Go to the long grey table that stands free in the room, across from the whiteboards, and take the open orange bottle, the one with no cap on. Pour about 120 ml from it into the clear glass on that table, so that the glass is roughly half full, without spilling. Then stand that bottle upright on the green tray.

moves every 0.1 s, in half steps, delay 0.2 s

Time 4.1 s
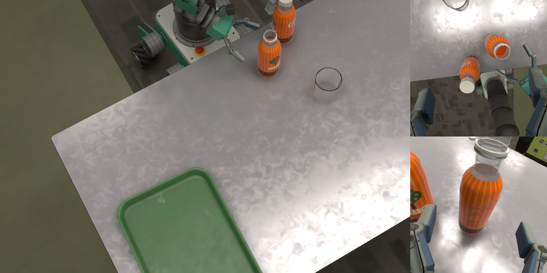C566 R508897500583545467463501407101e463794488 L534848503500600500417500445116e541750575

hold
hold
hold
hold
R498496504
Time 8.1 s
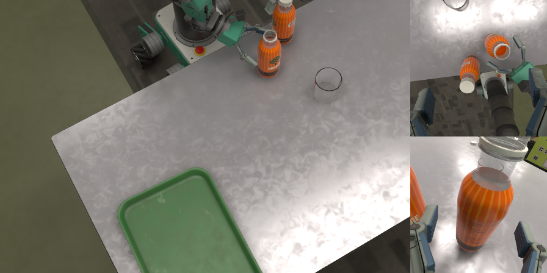C566 R518901496584543467464500407101e463800486 L534848503500600500417500445116e541750575

R522506495500500500489
R517504497
R510504498
hold
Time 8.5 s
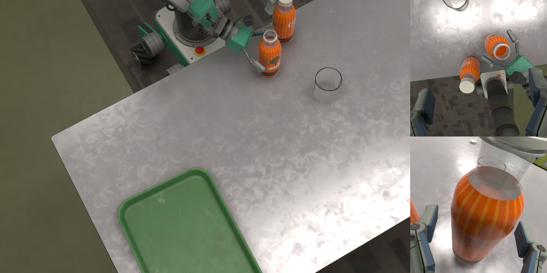C566 R523904494584543467464500407095e463803485 L534848503500600500417500445116e541750575

hold
R499496502500500500460
R499496502500500500460
R499498502500500500460
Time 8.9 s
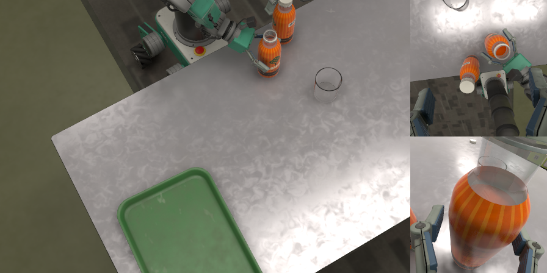C566 R524905493584543467464500407086e463803486 L534848503500600500417500445116e541750575

R501498503500500500490
R501498503500500500490
R501498503500500500490
R501498503500500500490
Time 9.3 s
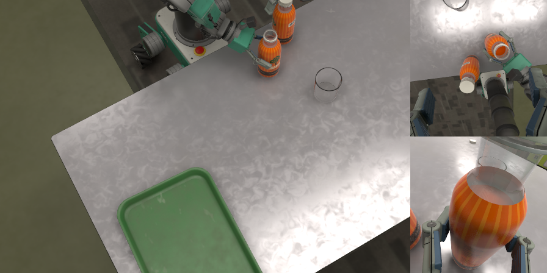C566 R524905493584543467463500407064e463803485 L534848503500600500417500445116e541750575

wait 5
R501496503
R501494503
R499492502
R499488502
R500482500
R501480498
R503478493
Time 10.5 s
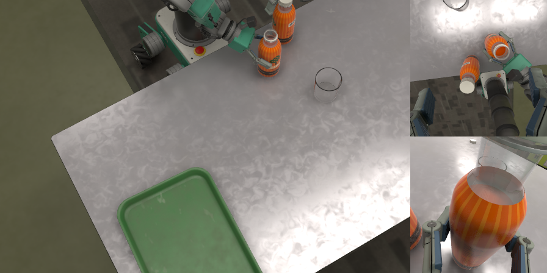C566 R524904494584543467464501407064e463802486 L534848503500600500417500445116e541750575

R503476488
R506474483
R505476480
R508476473498500499500
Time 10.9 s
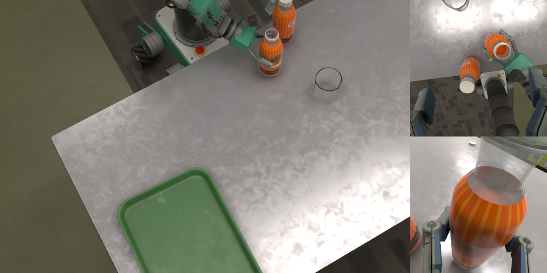C566 R525900492584543467463501407064e462798485 L534848503500600500417500445116e541750575

R510476469
R515478463495500502500
R518478458492500503500
R522480453491500505500
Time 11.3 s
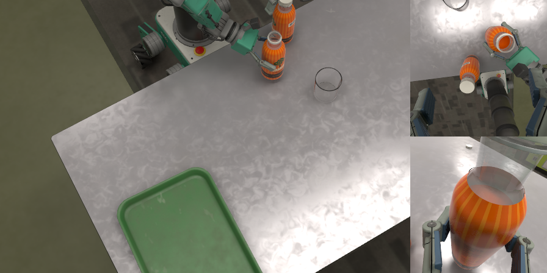C566 R527897486584543467464500407064e459794485 L534848503500600500417500445116e541750575

R524480449489502504500
R526482446487502505500
R526484444484502506500
R525486441483502508500
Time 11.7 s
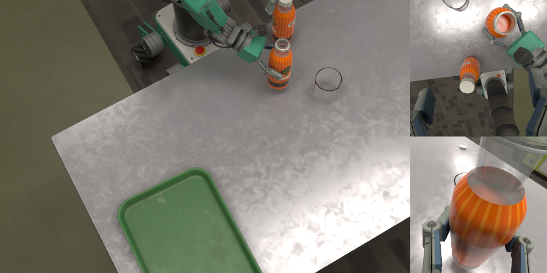C566 R532894475583543464463492407064e460792486 L534848503500600500417500445116e541750575

R525490441481502508500
R525492441481502508500
R527494447479502508500
R528496449479502508500e514526502
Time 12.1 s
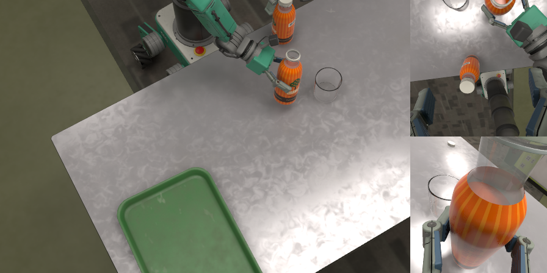C566 R538893463580542458463479409064e463792489 L534848503500600500417500445116e540750575

R528496456478502509500e506532492
R527498457478502509500e503536488
R524502463478502509500e506538492
R523504469479502508500e508542493
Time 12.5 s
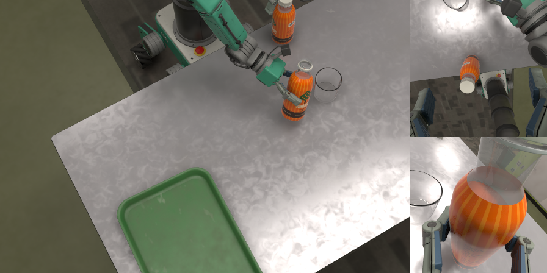C566 R544893452577540450464464414064e465797489 L534848503500600500417500445116e540750575

R523506475481502508500e507540494
R520506481481502508500e510540498
R518506484481502507500e512536503
R514506489484502506500e510534502
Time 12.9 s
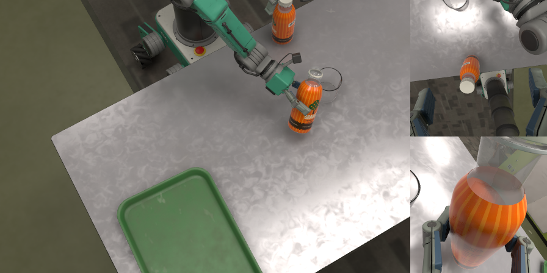C566 R550896445574537443466448422064e466804488 L534848503500600500417500445116e540750576

R511502492486502507500e510530502
R508502497487500505500e506528501
R507500499489500504500
R504502502492500503500e498522495
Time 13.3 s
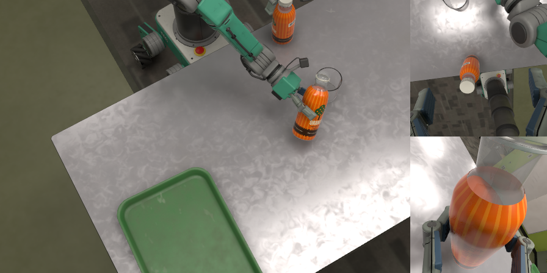C566 R553897443571534439467440427064e468809489 L534848503500600500417500445116e540750576

R502496501
hold
hold
hold
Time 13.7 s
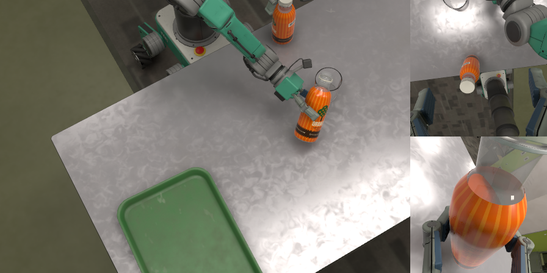C566 R554899442571533438468436430064e468811488 L534848503500600500417500445116e540749576

R499494502
hold
hold
hold
hold
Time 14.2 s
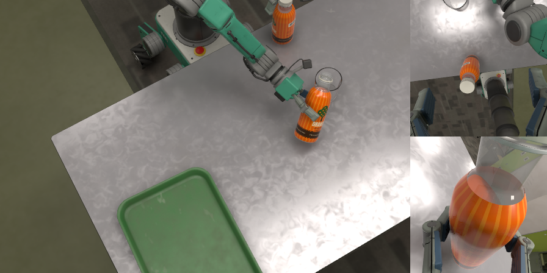C566 R554899442571533438468436430064e468812488 L534848503500600500417500445116e540749576

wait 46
R497494501495500502500e496512494
R497496501491500505500e496514494
R497496501489500504500e498518495
R497494501489500504500e498516495
R497496501489500504500
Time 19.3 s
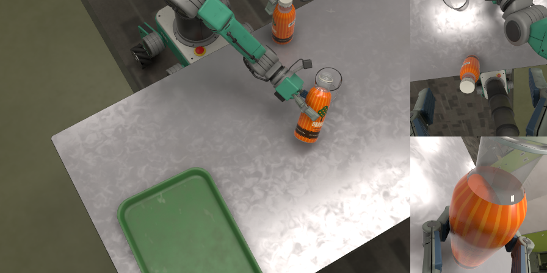C566 R554899442570532437470433432064e467813487 L534848503500600500417500445116e540750576

R497498501488500506500
R498502504488500506500
R496502503487500505500e504522502
R498500504486500507500e499522497
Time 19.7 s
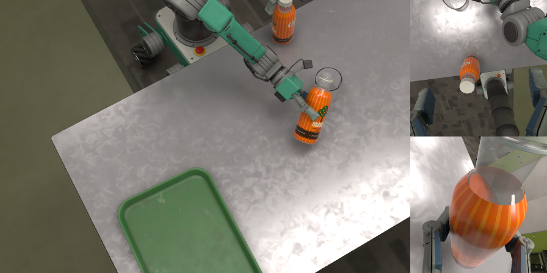C566 R554900442569529434472427438064e468815488 L534848503500600500417500445116e540749575

R499500502486500507500
R501500503487500505500e500522500
R498502504487500505500e497526496
R498500504487500505500e498524495
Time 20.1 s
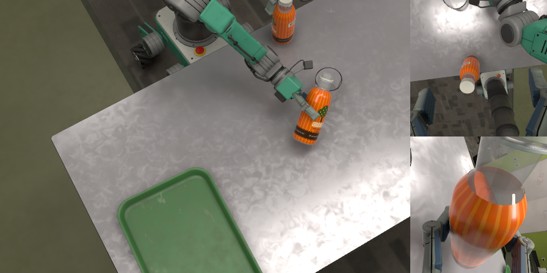C566 R554901442568526432475420445064e468818488 L534848503500600500417500445116e540749575

R497502505486500507500
R498500504487500505500e501520503
R498500504488500506500
R499500502488500506500
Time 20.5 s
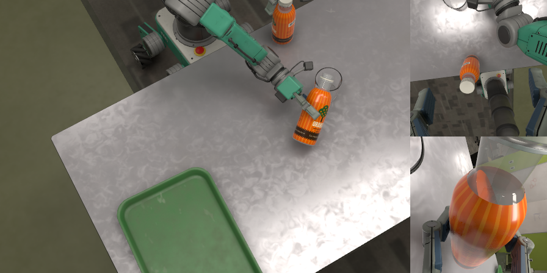C566 R554903442567523429478415452064e468822488 L534848503500600500417500445116e540750576

R497500501488500506500e500522500
R497500501489500504500
R496498500489500504500e491524491
R497496501491500505500
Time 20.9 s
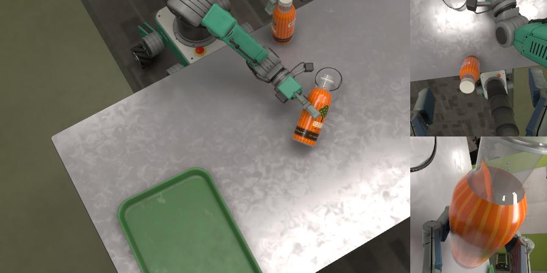C566 R554904442566520428481411458064e468825488 L535848503500600500417500445116e540749576

R496496500492500503500
R497492501493500501500
R498494504495500502500
hold
